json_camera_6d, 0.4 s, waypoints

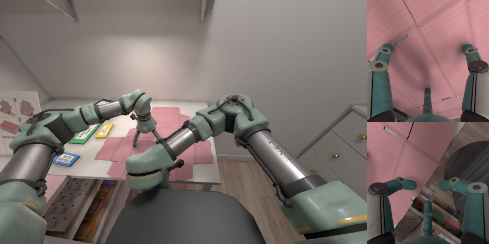R -88 235 485, 1 54 84, -3 84 -54, 49, tips 0 -33 134, 28 16 133, -28 16 133. L -173 91 652, 0 74 67, 3 -67 74, 142, tips 0 82 147, 71 -41 147, -71 -41 146. Base. Camera 517, 0 -75 -67
{"right": {"position": [-0.088, 0.235, 0.485], "rotation": [1.000, 0.018, -0.020, -0.026, 0.844, -0.536], "gripper": 0.049, "thumb": [0.000, -0.033, 0.134], "index": [0.028, 0.016, 0.133], "middle": [-0.028, 0.016, 0.133]}, "left": {"position": [-0.173, 0.091, 0.652], "rotation": [-1.000, -0.020, 0.021, 0.029, -0.670, 0.742], "gripper": 0.142, "thumb": [0.000, 0.082, 0.147], "index": [0.071, -0.041, 0.147], "middle": [-0.071, -0.041, 0.146]}, "base": [0.000, 0.000, 0.000]}

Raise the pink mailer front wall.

{"right": {"position": [-0.087, 0.235, 0.485], "rotation": [1.000, 0.018, -0.019, -0.025, 0.848, -0.529], "gripper": 0.049, "thumb": [0.000, -0.033, 0.133], "index": [0.028, 0.016, 0.134], "middle": [-0.028, 0.015, 0.133]}, "left": {"position": [-0.175, 0.104, 0.644], "rotation": [-0.999, -0.030, 0.033, 0.045, -0.665, 0.745], "gripper": 0.142, "thumb": [0.000, 0.081, 0.147], "index": [0.067, -0.041, 0.148], "middle": [-0.068, -0.043, 0.147]}, "base": [0.000, 0.000, -0.001]}
